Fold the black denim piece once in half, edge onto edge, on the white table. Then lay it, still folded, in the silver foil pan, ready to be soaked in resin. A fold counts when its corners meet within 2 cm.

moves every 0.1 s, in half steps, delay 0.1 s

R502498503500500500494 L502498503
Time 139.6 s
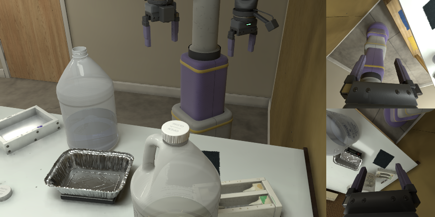C531 R497569450500600500588500548068e455494475 L557588480500600500412500452068e576538533

R509496495500490500500
R520492483500476500488
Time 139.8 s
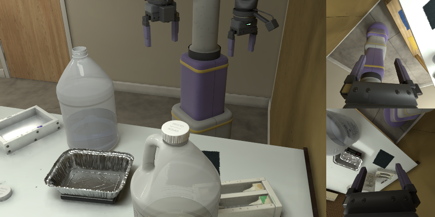C531 R497569450500600500587500549068e455494475 L557588480500600500412500452068e576538533

R528490477500468500500
R530490476498466501494
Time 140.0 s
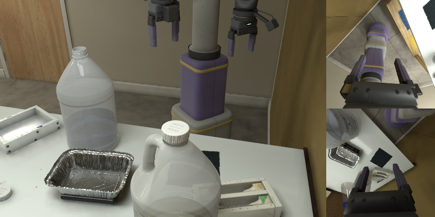C531 R500568447500600501581500558056e456497475 L557588480500600500412500452068e576538533

R529490474498466501500 L499500503
R529490474500466500494
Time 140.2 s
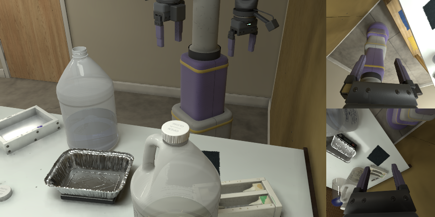C531 R503567444500600500573500569050e459500474 L557588480500600500412500452068e576538533

R530490476499466498500
R530490476499466498494
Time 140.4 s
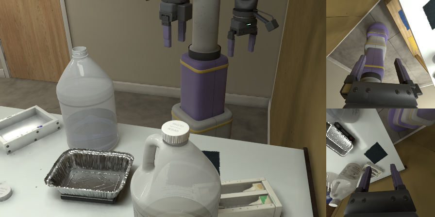C531 R506566441500600501563500578044e461503472 L557588480500600500412500452068e576538533

R529490474498468501500
R529490474498468501494
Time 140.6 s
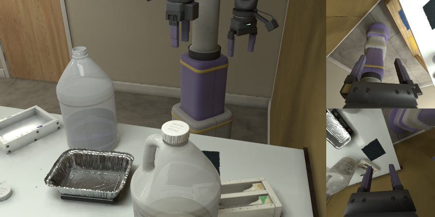C531 R509565437500600501552499585038e464505470 L557588480500600500412500452068e576538533

R530490476498466501500
R530490476499466498494
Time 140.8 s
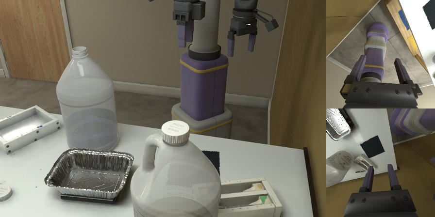C531 R513564434500600500541500591032e468507468 L557588480500600500412500452068e576538533

R529490474499466498500
R527490475498468501500
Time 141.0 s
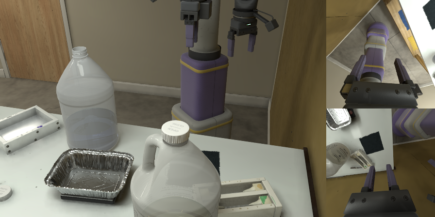C531 R516563431500600501528499596026e471508466 L557588480500600500412500452068e576538533

R520492483498476501500
hold
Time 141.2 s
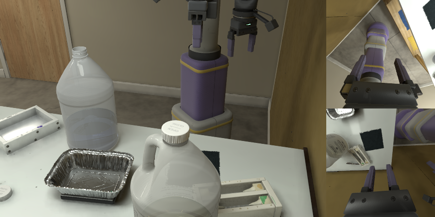C531 R519562428500600500517500599026e475509464 L557588480500600500412500452068e576538533

hold
L500498504
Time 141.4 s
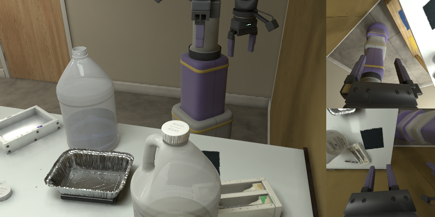C531 R519562427500600500514500599026e476509463 L557588480500600500412500452068e576538533

hold
hold
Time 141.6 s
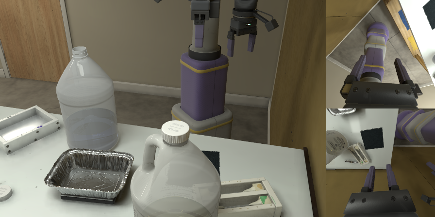C531 R519562428500600500514500599026e476509463 L557588480500600500412500452068e576538533

R501498506
hold
hold
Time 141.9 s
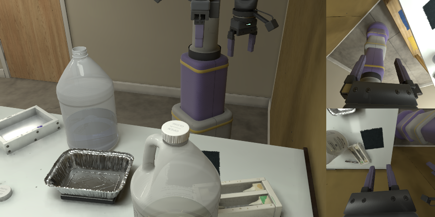C531 R519562428500600500514500599026e476509463 L557588480500600500412500452068e576538533

hold
R500500504 L500500504
R500506504e503510498 L502508503e500508496
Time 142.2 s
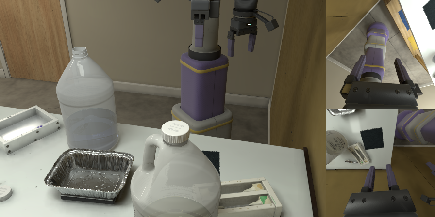C531 R519562428500600500514500599026e476509463 L557588480500600500412500452068e576538533

R502516503e504522500 L502516503e500518496
R502524503e504530500 L502524503e500526496
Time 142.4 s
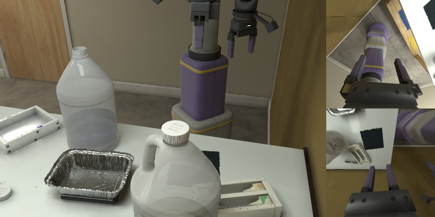C531 R519564428500600500514500599026e476510464 L557590480500600500412500452068e576539533

R500532504e504538500 L499532503e500534496
R500540504e504544500 L499540503e500540496
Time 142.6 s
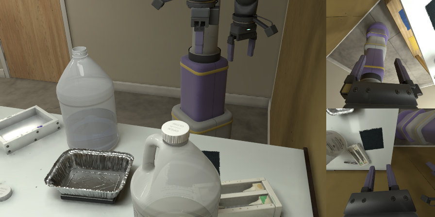C531 R519567428500600500515500599026e476513464 L557593480500600500412500452068e576542533

R500546504e504546500 L502548503e500540496
R502546503e505546501 L502548503e500540496
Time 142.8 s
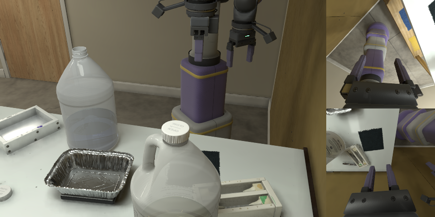C531 R519572428500600500514500599026e476518464 L557598480500600500412500452068e576546533

R502544503e504546500 L500544504e498540497
R500540504e504544500 L499540503e500540496
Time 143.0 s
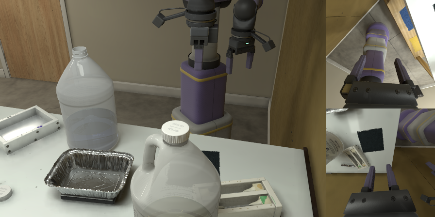C531 R519578428500600500515500599026e477523464 L557604480500600500412500452068e576551533

R500538504e503542498 L501538502e500540496
R499540503e503542498 L502540503e500540496
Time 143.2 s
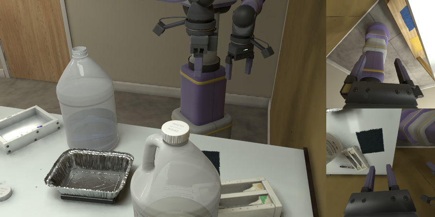C531 R519582428500600500514500599026e477528464 L557608480500600500412500452068e576556533

R499540503e503544498 L500542504e500540496
R500538504e503542498 L500538504e500540496
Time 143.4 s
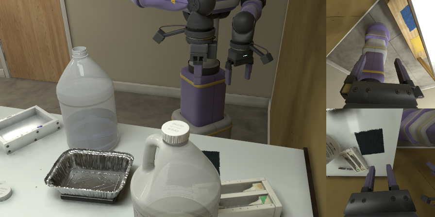C531 R519587428500600500515500599026e477532464 L557613480500600500412500452068e576560533

R502538503e503542498 L501538502e500540496
R502536503e503542498 L501538502e500540496
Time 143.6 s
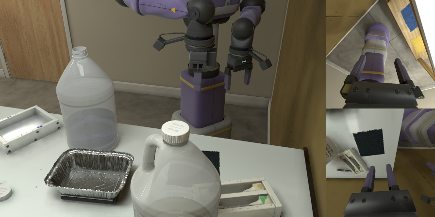C531 R519592428500600500514500599026e476537464 L557618480500600500412500452068e576565533

R500538504e503544498 L502540503e500540496
R500538504e503542498 L502538503e500540496
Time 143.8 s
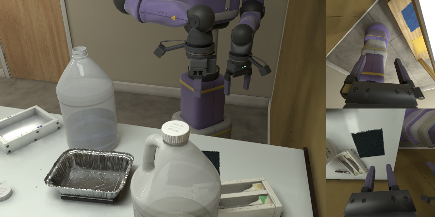C531 R519596428500600500515500599026e477542464 L557622480500600500412500452068e576570533

R502540503e503542498 L499538503e500540496
R501540502e503542498 L499540503e500540496
